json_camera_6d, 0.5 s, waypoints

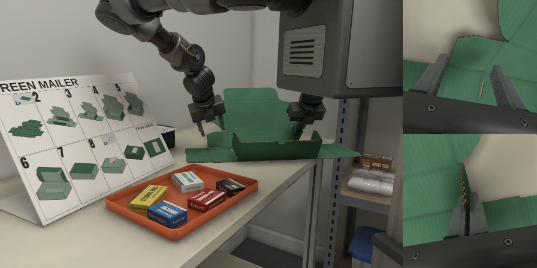R 341 -13 1122, -5 65 76, 100 -3 9, 2. L 37 -16 1092, 21 68 70, 95 -31 1, 60. Base. Camera 308, -1 -97 -23
{"right": {"position": [0.341, -0.013, 1.122], "rotation": [-0.081, -0.759, 0.646, 0.996, -0.032, 0.088], "gripper": 0.002}, "left": {"position": [0.037, -0.016, 1.092], "rotation": [-0.226, -0.663, 0.713, 0.951, -0.310, 0.013], "gripper": 0.060}, "base": [0.000, 0.000, 0.000]}

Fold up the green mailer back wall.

{"right": {"position": [0.340, -0.009, 1.119], "rotation": [-0.078, -0.792, 0.605, 0.996, -0.032, 0.087], "gripper": 0.000}, "left": {"position": [0.038, -0.016, 1.092], "rotation": [-0.225, -0.663, 0.714, 0.951, -0.309, 0.013], "gripper": 0.060}, "base": [0.000, 0.000, 0.000]}
